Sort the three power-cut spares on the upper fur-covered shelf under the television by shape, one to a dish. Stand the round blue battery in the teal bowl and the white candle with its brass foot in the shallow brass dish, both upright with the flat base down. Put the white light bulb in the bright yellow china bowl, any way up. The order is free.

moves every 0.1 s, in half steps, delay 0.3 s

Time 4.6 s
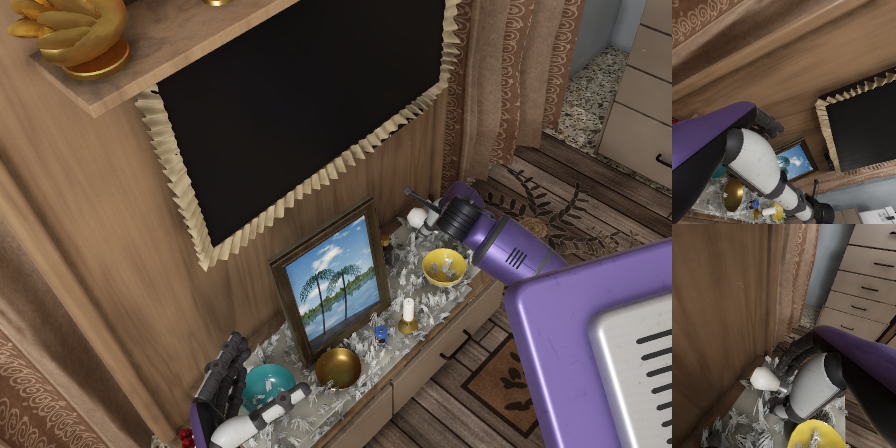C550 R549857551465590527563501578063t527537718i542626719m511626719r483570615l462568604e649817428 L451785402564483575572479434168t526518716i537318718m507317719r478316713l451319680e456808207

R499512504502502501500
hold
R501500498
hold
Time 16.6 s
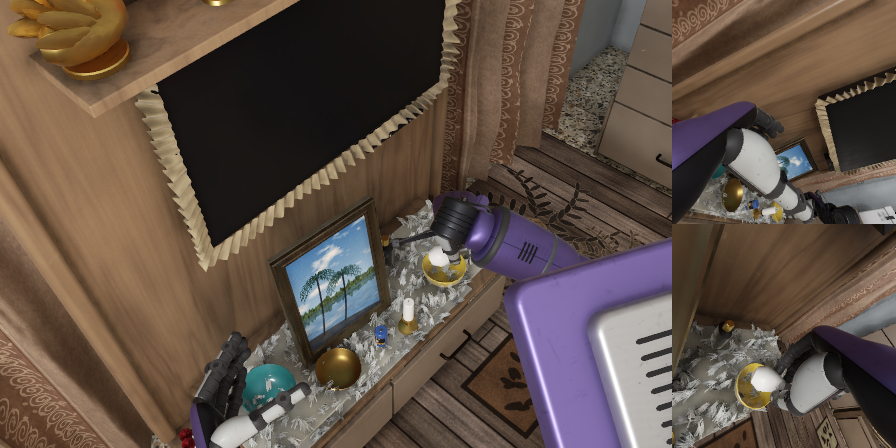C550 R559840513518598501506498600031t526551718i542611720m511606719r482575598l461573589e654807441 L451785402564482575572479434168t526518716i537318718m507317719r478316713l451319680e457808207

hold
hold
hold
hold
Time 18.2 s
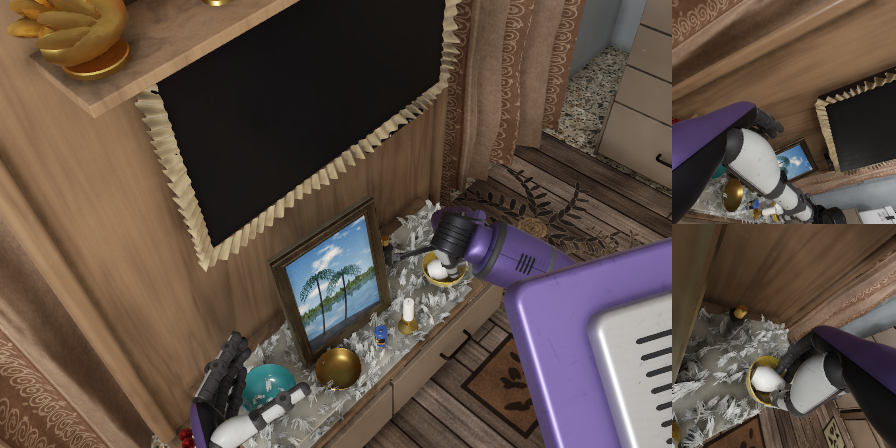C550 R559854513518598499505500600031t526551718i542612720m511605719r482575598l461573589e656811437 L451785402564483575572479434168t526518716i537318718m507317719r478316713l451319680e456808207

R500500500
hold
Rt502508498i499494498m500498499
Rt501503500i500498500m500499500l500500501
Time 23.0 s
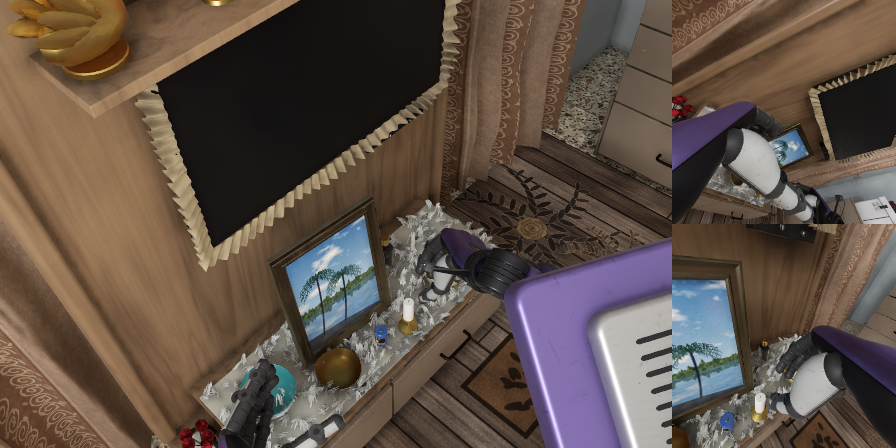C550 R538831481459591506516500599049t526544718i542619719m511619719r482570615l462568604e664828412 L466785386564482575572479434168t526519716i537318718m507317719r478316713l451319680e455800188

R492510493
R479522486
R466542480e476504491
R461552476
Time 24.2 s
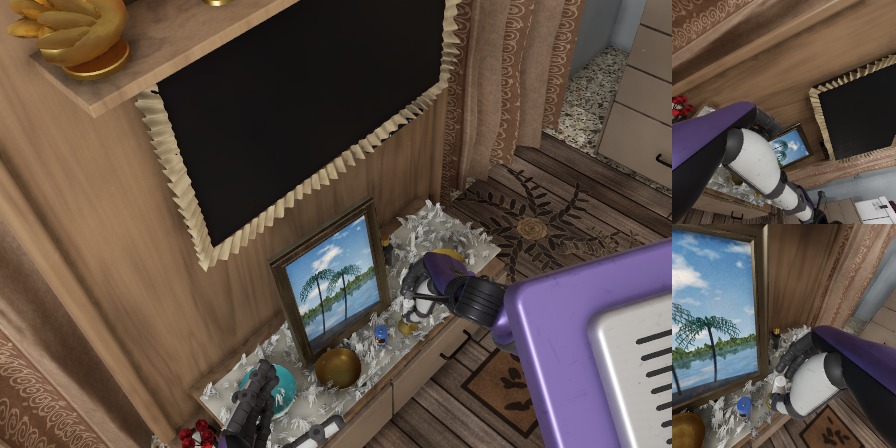C550 R528846475459591506516500599049t526544718i542619719m511619719r482570615l462568604e661831405 L466785386564483575572479434168t526519716i537318718m507317719r478316713l451319680e455800188

hold
Rt500506500i500496500m500495500
hold
Rt500505500i500496500m500495500
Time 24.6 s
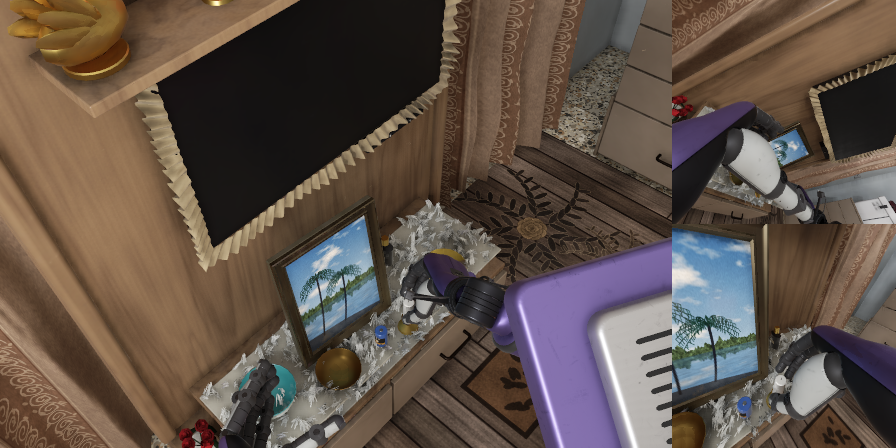C550 R528846475459591506516500599049t526544718i542619719m511619719r482570615l462568604e661831405 L466785386564482575572479434168t526519716i537318718m507317719r478316713l451319680e456800188

Rt500504500i500496500m500495500
Rt500504500i500496500m500495500
Rt500504500i500496500m500495500
Rt500504500i500496500m500495500
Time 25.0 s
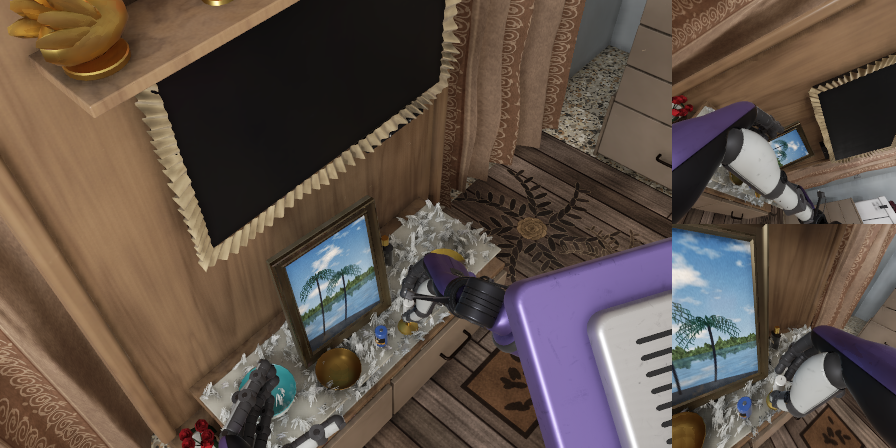C550 R528846475459591506516500599038t526550718i542615719m511614719r482570615l462568604e661831405 L466785386564482575572479434168t526519716i537318718m507317719r478316713l451319680e456800188

Rt500504500i500496500m500495500
Rt500504500i500495500m500495500
Rt500505500i500495500m500495500
Rt499500500i500495500m500499500
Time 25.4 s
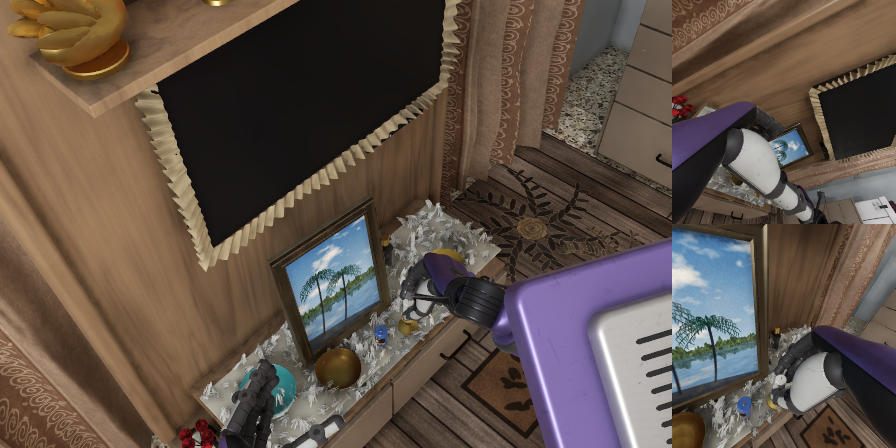C550 R528846475459591506516500599027t527555718i542609719m511607719r482570615l462568604e661831405 L466785386564482575572479434168t526519716i537318718m507317719r478316713l451319680e456800188

Ri500495500m500501500
Rt500505499i499499500m500498499
Rt501511497i499499499m500495498r500501496l501501496
Rt502512497r500500495
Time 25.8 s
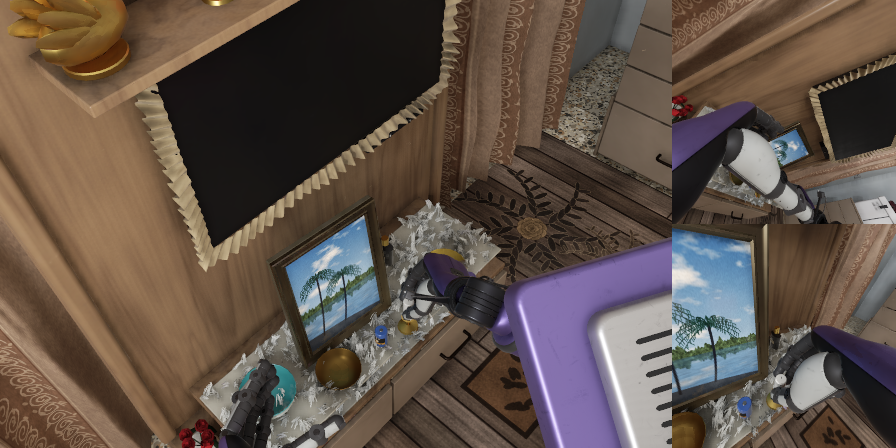C550 R528846475459591506516500599021t526556718i542604720m511604720r482570615l462568604e661831405 L466785386564482575572479434168t526519716i537318718m507317719r478316713l451319680e456800188

Rt501509498i499497499r500500495l502501495
R500494500r500501495l501501496
R500482500t501509498r500501495l501501496
R499458498m500495498r500501495l500501496e472488523
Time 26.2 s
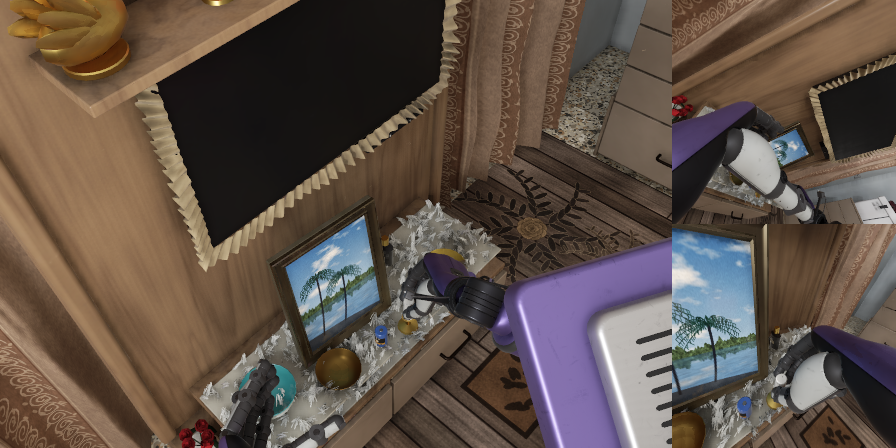C550 R528846475459591506516500599019t527559718i541604719m511604719r482571611l463569600e661831405 L466785386564482575572479434168t526519716i537318718m507317719r478316713l451319680e456800188

R495432494501498498500t501510497i500496498m500494498r500501495l500501496e459482532
R483416487t501511497i500495498r500501495l500501496e440480532
R464416473499496498500r500501495l500501496e421478529
R445438459499494498500i499495499m499493497r499501496l500501497e409482517
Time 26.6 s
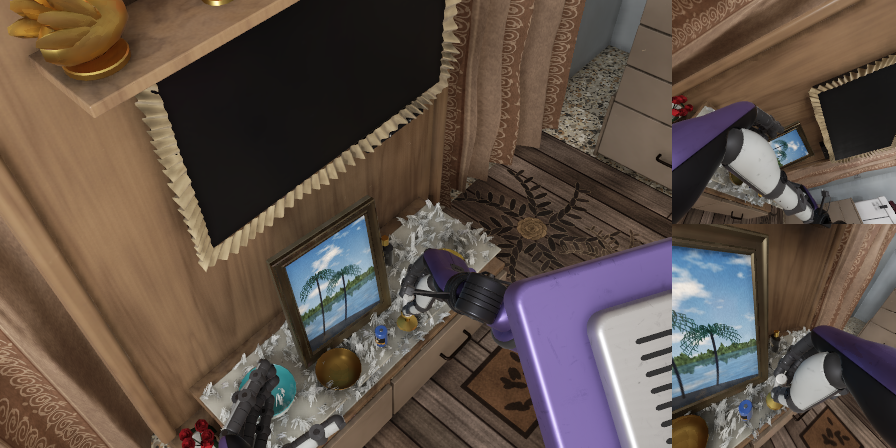C550 R527840475458591507516500599019t527559718i541604720m511604719r483571605l463571595e660830407 L466785386564482575572479434168t526519716i537318718m507317719r478316713l451319680e456800188

R428468446r499502497l500501497e410486501
R420494439501496498500e416490488
R416506438500494500500r500503499e425492480
R418514438500494500500e432492476
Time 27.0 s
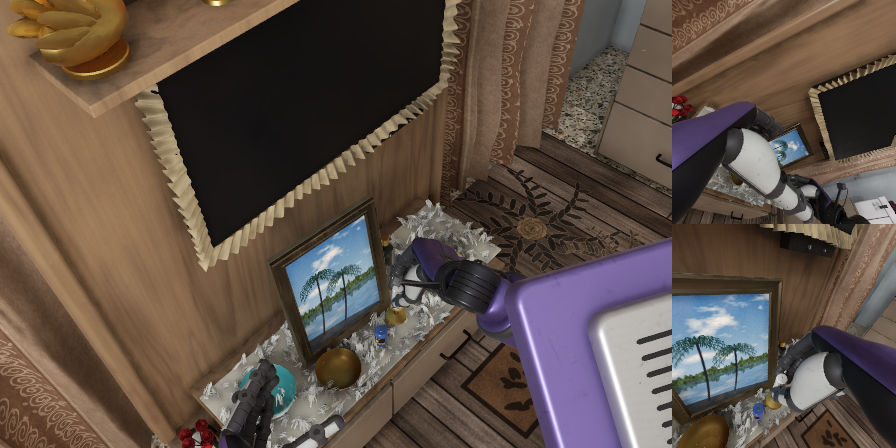C550 R519824468459591506513500599018t527559718i542604719m511604719r483573599l462572590e647827411 L466785386564482575572479434168t526519716i537318718m507317719r478316713l451319680e456800188

R420520439499494502500e439492474
R422520439499494502500e443494473
R425522442499494502500e446494472
R438522450e455494474
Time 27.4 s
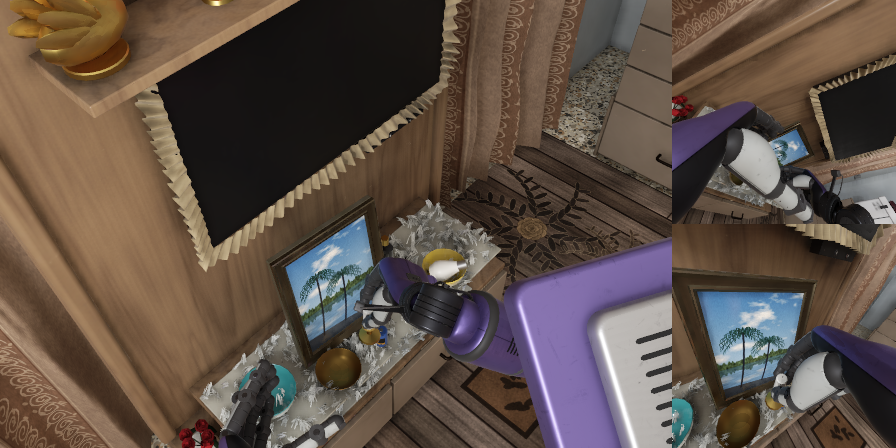C550 R500826455461592505510499599018t527559718i542604719m511603719r483575598l461573589e630825407 L466785386564483575572479434168t526519716i537318718m507317719r478316713l451319680e455800188

R453520461499496504500e470496481
R470518474499496504500
R487518488
R497514495
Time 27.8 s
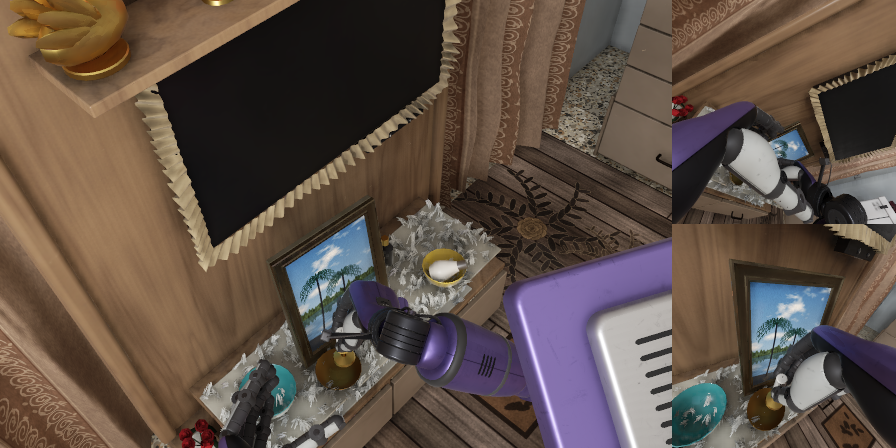C550 R485831444462592504508499600018t527559718i542604719m511603719r483575598l461573589e619824401 L466785386564482575572479434168t526519716i537318718m507317719r478316713l451319680e455800188

hold
R502502499
R502502499
hold
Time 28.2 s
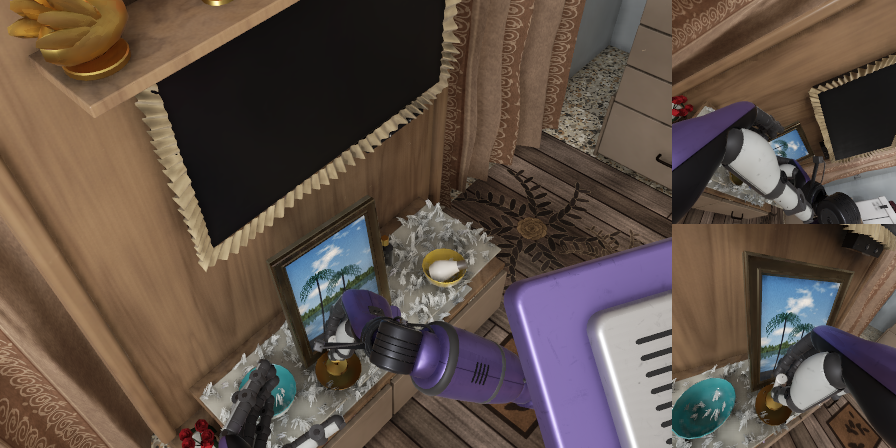C550 R482834442461592503507499600018t527559718i542604719m511603719r483575598l461573589e617824399 L466785386564483575572479434168t526519716i537318718m507317719r478316713l451319680e455800188

hold
hold
R501510498
R501522498
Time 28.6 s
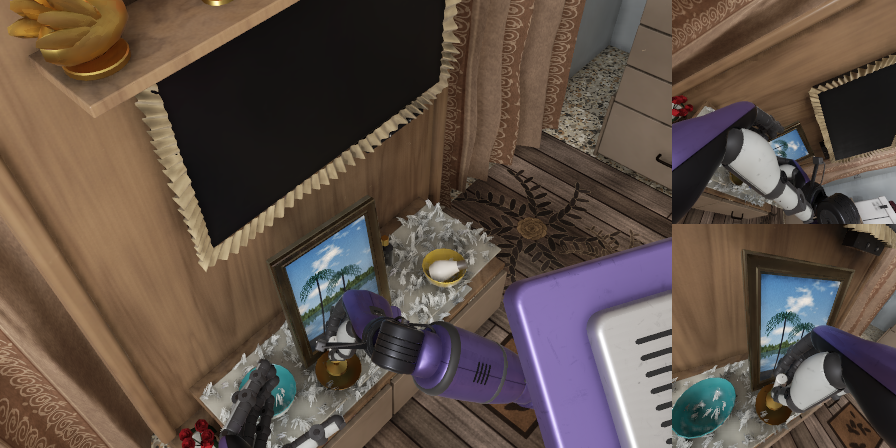C550 R482835442460592503506500600018t527559718i542604719m511603719r483575598l461573589e618824399 L466785386564483575572479434168t526519716i537318718m507317719r478316713l451319680e455800188

R501532498499500502500
R501532498
R502528499
R502522499
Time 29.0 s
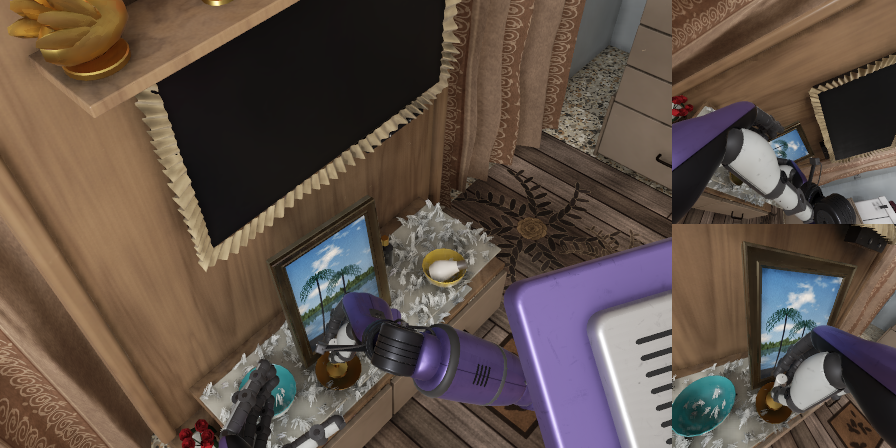C550 R482838442461592503506500600018t527559718i542604719m511603719r483575598l461573589e619825398 L466785386564483575572479434168t526519716i537318718m507317719r478316713l451319680e455800188

R502514499e498496506
R501508498
hold
hold
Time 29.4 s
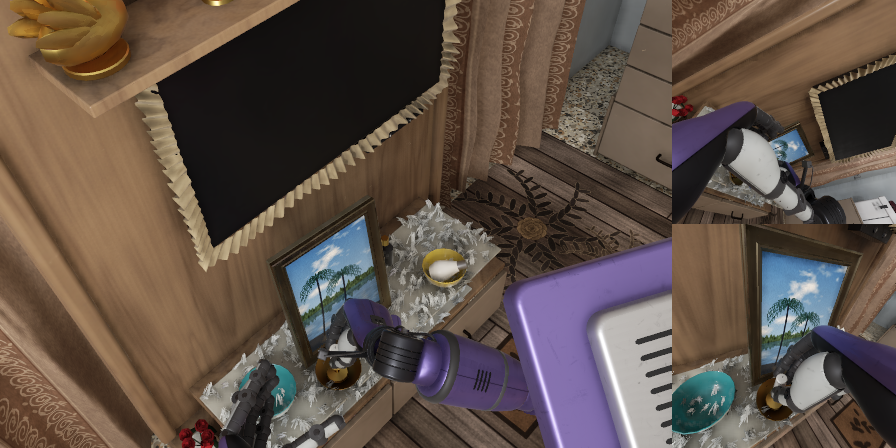C550 R482844441460592502506500600018t527559718i542604719m511603719r483575598l461573589e621827396 L466785386564483575572479434168t526519716i537318718m507317719r478316713l451319680e455800188

R502500501
hold
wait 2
Rt500505499i499498499m500497499
Rt501500500i500499500m500499500
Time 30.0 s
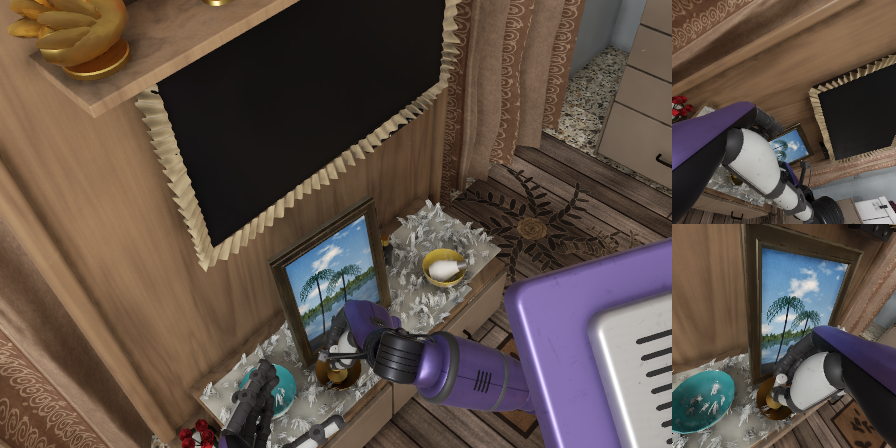C550 R482845441460592503506500600018t527559718i542604719m511603719r483575598l461573589e622827397 L466785386564482575572479434168t526519716i537318718m507317719r478316713l451319680e456800188

Rt500499500i500502500m500502500
Rt500498500i500503500m500503500
Rt500497500i500504500m500504500
Rt500492500i500507500m500508500r500499503l500499503
Ri500507500m500508500r500500506l501497509
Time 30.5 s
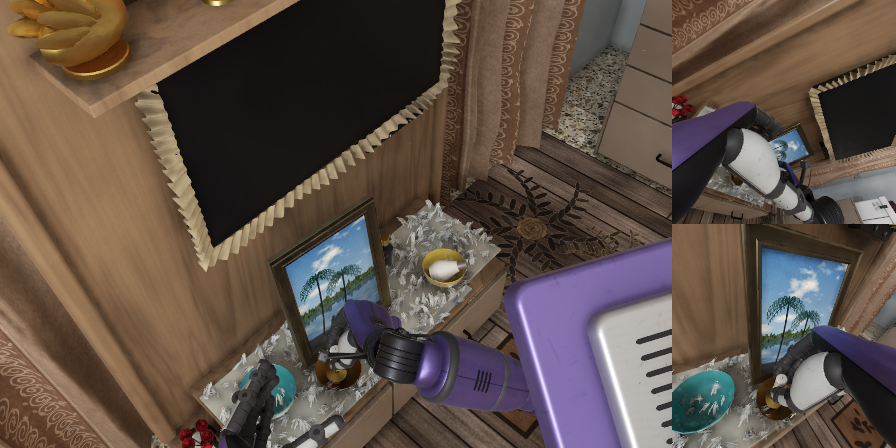C550 R482845441460592503506500600022t527557718i542605719m511605720r483575598l461573589e622827397 L466785386564482575572479434168t526519716i537318718m507317719r478316713l451319680e456800188

Rt499496500m500505500r500498506l501498506
Rr500494508l502496506
Rr500496507l502497505
Rr500499504l501498505
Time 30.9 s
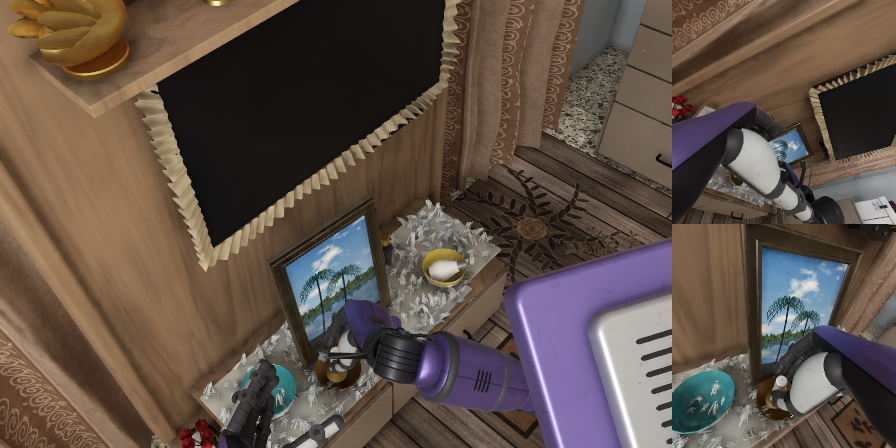C550 R482844441460591503506500600038t527550718i542613719m511614720r483575603l462570595e622827397 L466785386564482575572479434168t526519716i537318718m507317719r478316713l451319680e456800188

Rr500500504l501500503
Rr500500504l501501503
hold
Rr500500503l500501502
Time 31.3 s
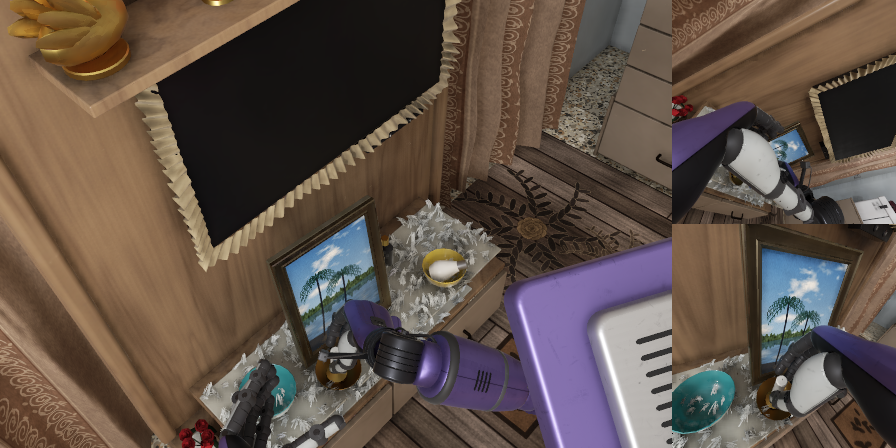C550 R482844441460592503506500600039t526549718i542614719m511614720r483570611l463567601e622827397 L466785386564482575572479434168t526519716i537318718m507317719r478316713l451319680e456800188

R502494499t500493500i500508500m500508500 L503494497e500508513
R504484499t500492500 L506482493e505510510
R511466499 L514464489e520522510
R519448499 L519444487e532534512
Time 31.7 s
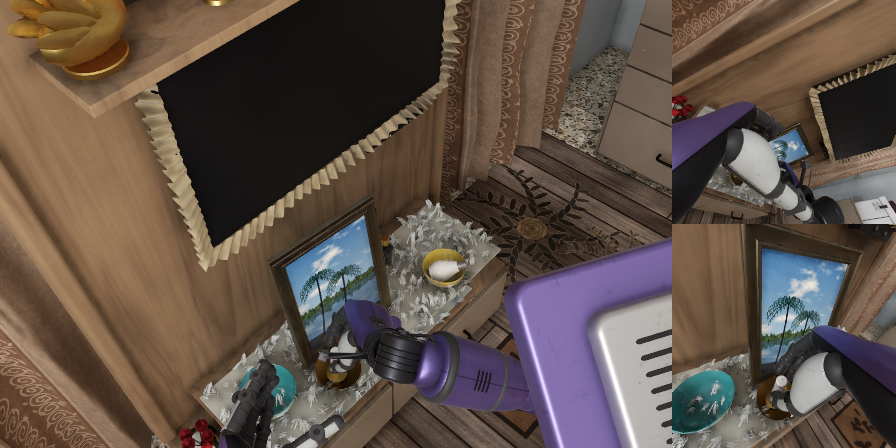C550 R482844441460592503506500600039t526549718i542614719m511614720r483570615l463568604e622827397 L466785386564482575572479434168t526519716i537318718m507317719r478316713l451319680e456800188

R530446503499502498500 L522430483e531536513
R554462514499508498500 L527416479e524528518
R576484525499510498500 L533406479
R587510532499512498500 L536400477
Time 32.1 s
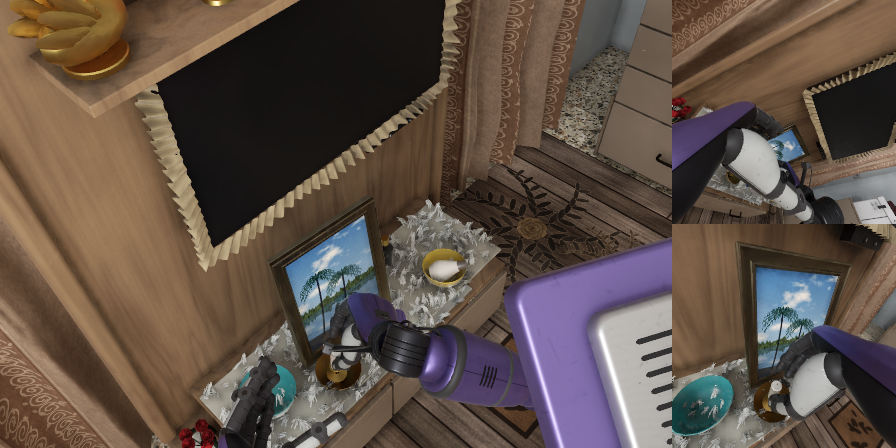C550 R485835441459591503507500600054t526541718i542622719m511622720r483570616l463568604e622826398 L468776383564484575572478434168t526519716i537318718m507317719r478316713l451319680e461804187

R584530533499512498500e557514506 L534402477
R576540531501512498500e557514506 L534402477
R569538529501512496500e547510503 L536400477
R554532520499508496500 L533406479
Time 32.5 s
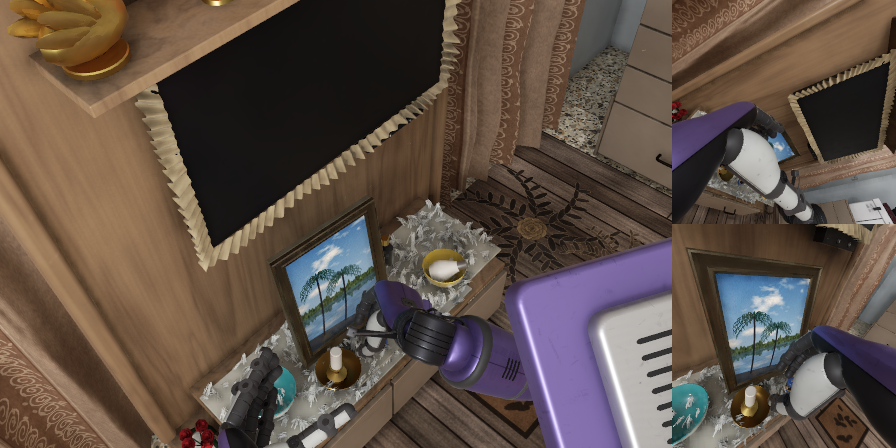C550 R501833447460591505514501599054t526541718i542622719m511622720r483570616l463568604e629828399 L473756377562484577573477436168t526519716i537318718m507317719r478316713l451319680e469811188

R539522516501506496500 L529414479
R526516510501504496500 L526432483
R517512505 L520450487
R510504503501502498500 L515468492
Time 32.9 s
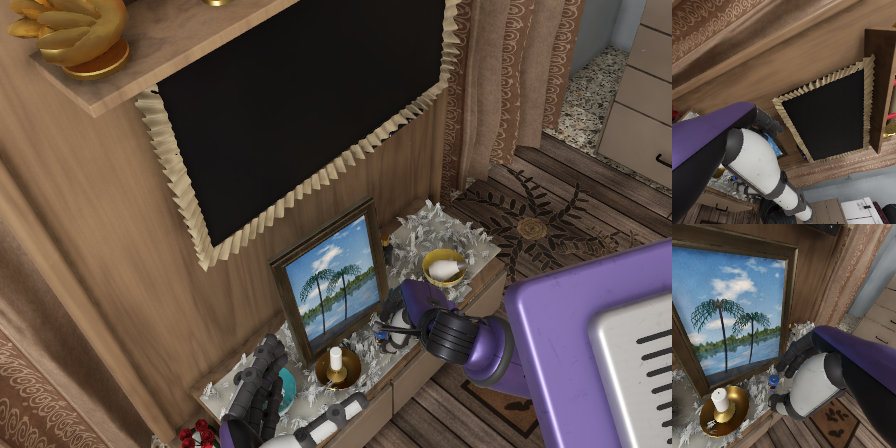C550 R514840453460591508521501598054t526541718i542622719m511622720r483570616l463568604e643831399 L479736372562484576573477436168t526519716i537318718m507317719r478316713l451319680e467812193

R504502501 L510480495
L506490495
hold
L502498499
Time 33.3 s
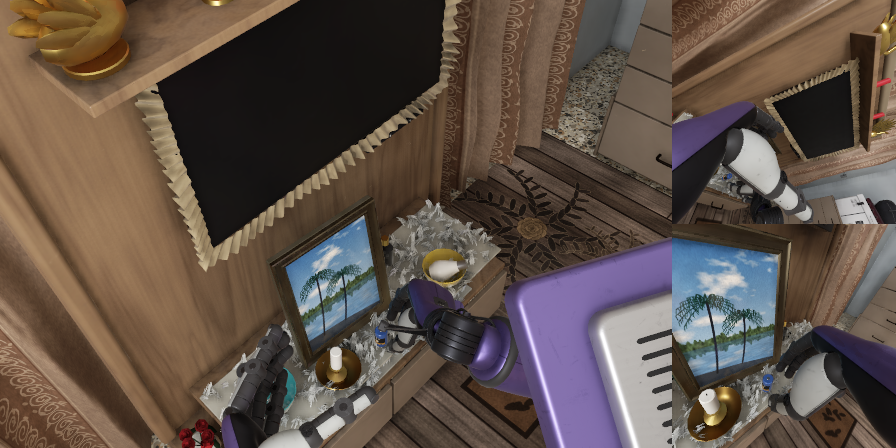C550 R518842454461592509522500597054t526541718i542622719m511622720r483570616l463568604e646832398 L482726370563484576572478435168t526519716i537318718m507317719r478316713l451319680e463810197

hold
L502500499
hold
R500502500
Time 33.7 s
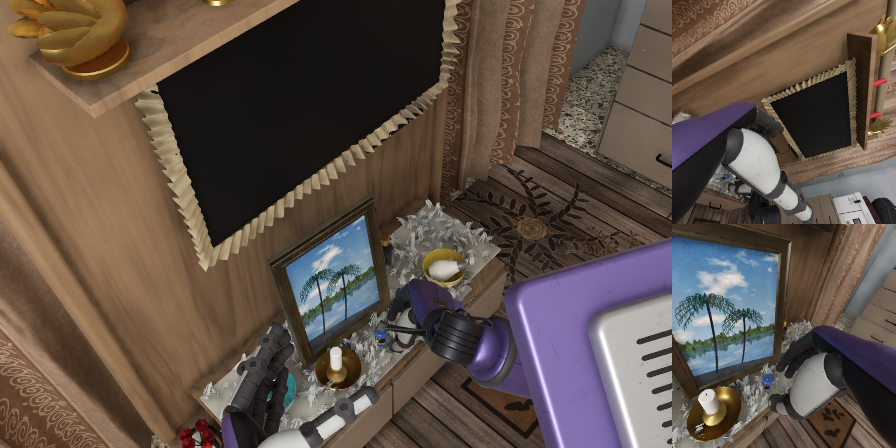C550 R517842454462592509522500597054t526541718i542622719m511622720r483570616l463568604e646832398 L482725369564483575572479434168t526519716i537318718m507317719r478316713l451319680e462810198

R496508507
R487516515
R478530525
R474538532e481492513
R476542531e486494513
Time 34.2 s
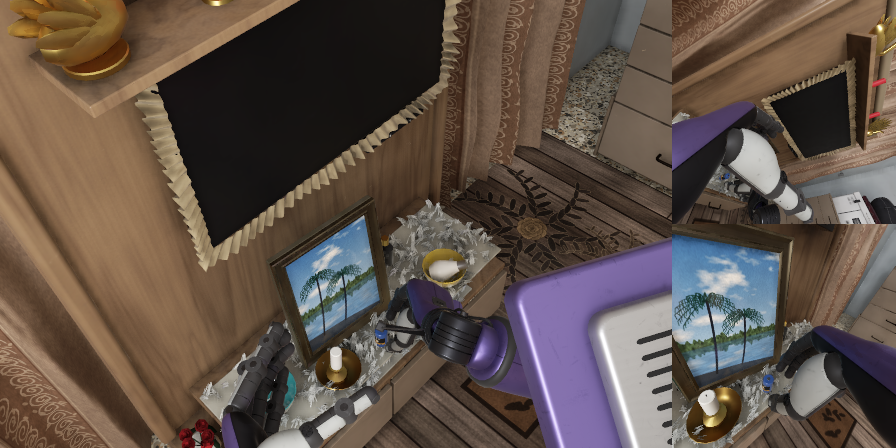C550 R517843455462592509522500597054t526541718i542622719m511622720r483570616l463568604e645832398 L482725369564483575572479434168t526519716i537318718m507317719r478316713l451319680e462810198

R485540523e491496510
R492534514e498494514
R495524509e502492521
R496516505e501490525
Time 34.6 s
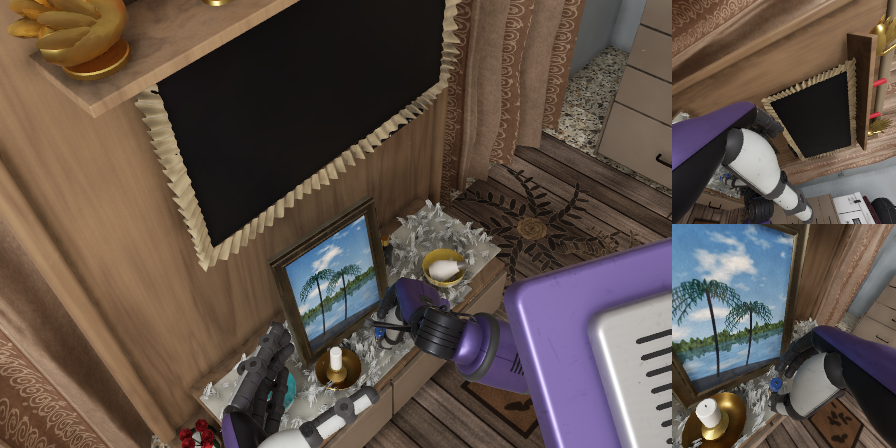C550 R511852462463593508522501598054t526541718i542622719m511622720r483570616l463568604e643831400 L482725369564483575572479434168t526519716i537318718m507317719r478316713l451319680e462810198

R499510502e500488523
R501504502e495490515
Re491496508
hold
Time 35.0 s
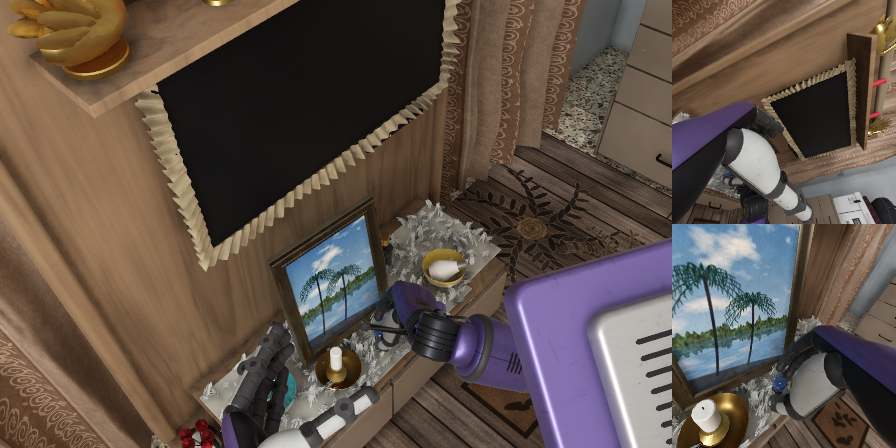C550 R509857464462592509523500597054t526541718i542622719m511622720r483570616l463568604e644830404 L482725369564483575572479434168t526519716i537318718m507317719r478316713l451319680e462810198

hold
hold
hold
hold
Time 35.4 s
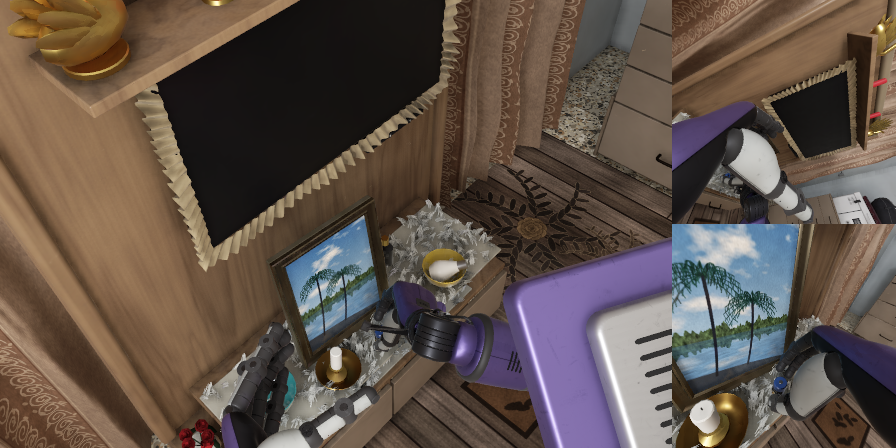C550 R510857464462592509523500597054t526541718i542622719m511622720r483570616l463568604e645829405 L482725369564483575572479434168t526519716i537318718m507317719r478316713l451319680e462810198

hold
R501502498
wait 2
R502500499
hold
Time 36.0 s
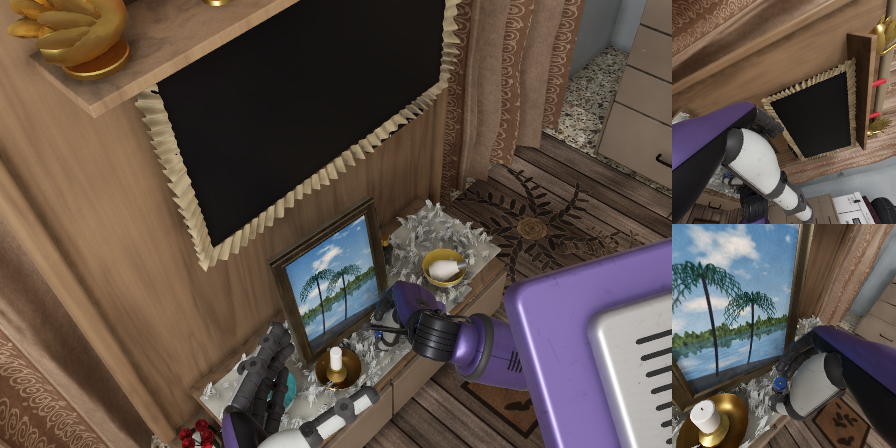C550 R509857464462592509522500597054t526541718i542622719m511622720r483570616l463568604e645829405 L482725369564483575572479434168t526519716i537318718m507317719r478316713l451319680e462810198

Rt500504500i500499500m500498500
Rt500509500i500495500m500494500
hold
Rt500506500i500495500m500494500
Rt500505500i500495500m500494500
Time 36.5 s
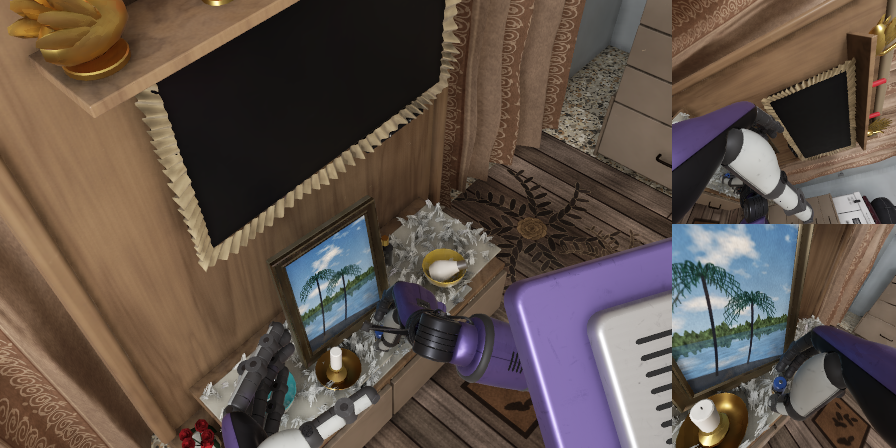C550 R510857464462592509522500597053t526542718i542622719m511622720r483570616l463568604e646830405 L482725369564483575572479434168t526519716i537318718m507317719r478316713l451319680e462810198

Rt500505500i500495500m500494500
Rt500505500i500495500m500494500
Rt500500499i500495500m500494500
Ri500495500m500494500
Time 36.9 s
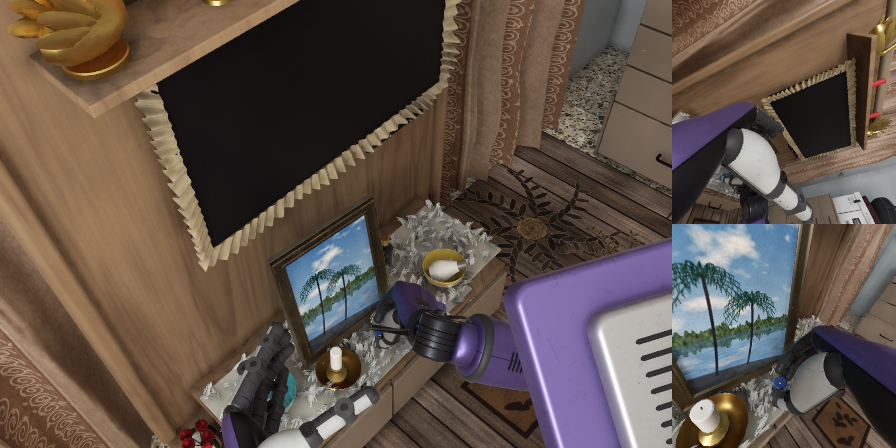C550 R510857464462592509522500597036t526552718i542615719m511613720r483570616l463568604e645830405 L482725369564483575572479434168t526519716i537318718m507317719r478316713l451319680e462810198

Ri500495500m500499500
Ri500495500m500501499
Ri500495500
Ri500499499m500498499
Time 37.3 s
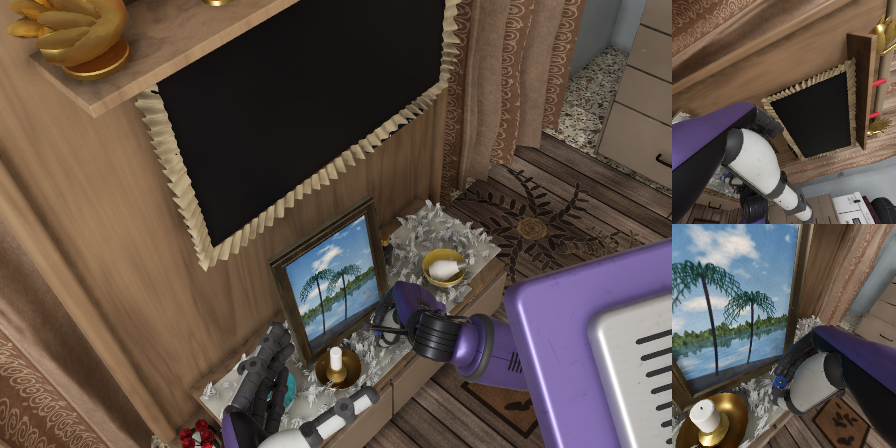C550 R510857464462592509522500597028t526553718i542608720m511606720r483570616l463568604e645830405 L482725369564483575572479434168t526519716i537318718m507317719r478316713l451319680e462810198

Rt500505499i499499499m500496499r499501498l500500499
Rt501507499i499498499m500496499r500500495l501501495
R500490500r500500495
R501476498t501507499i499496499m500497499r500500495l502501496
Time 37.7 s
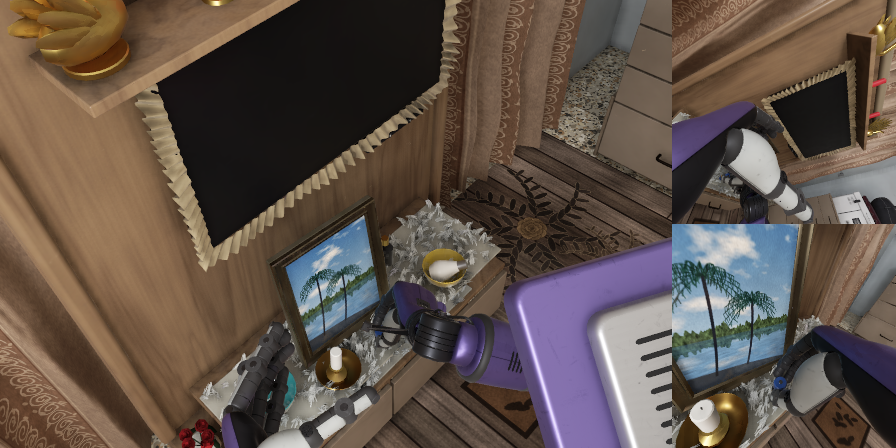C550 R510857464462592509522500597027t526552717i542604720m511606719r483570616l463568604e645829405 L482725369564483575572479434168t526519716i537318718m507317719r478316713l451319680e462810198

R499456483m500496499r500501495l501501496
R498442458500496500500r500501495l501501496e474492505
R498448429501492498500t501508498r500501495l500501496e478496498
R498464408499490498500t501509497i500495498m500495498r499501495l500501496e480502484
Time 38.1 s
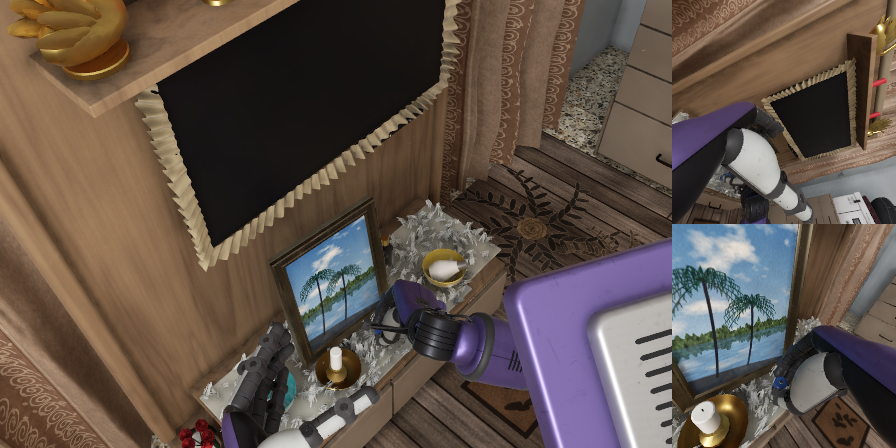C550 R510855464462592509522500597025t526554717i541605719m511605719r483570610l463569599e645829406 L482725369564482575572479434168t526519716i537318718m507317719r478316713l451319680e462810198

R496482394499488498500t501510497r499501495l500501496e483508474
R494490392499486498500r499501496l500501496e485510473
R484492393499484498500t500509498r500502497l500501497e477508470
R470492395498484499500e464502473
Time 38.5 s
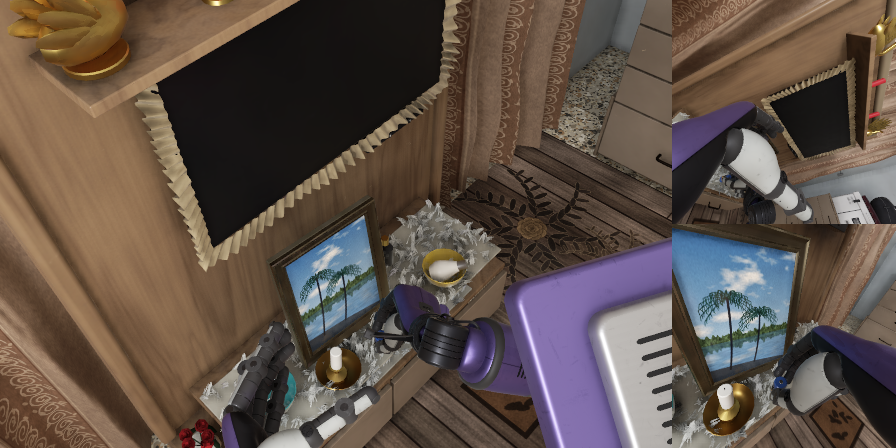C550 R509844449461592507518500598024t526554717i541605719m511605719r483571604l463571593e642830403 L482725369564482575572479433168t526519716i537318718m507317719r478316713l451319680e462810198

R447490409496484499500i499496499r499503498l500501499e446494478
R425490430496484499500e427486485
R407490456496482499500e416478496
R398492478496482499500e415472504
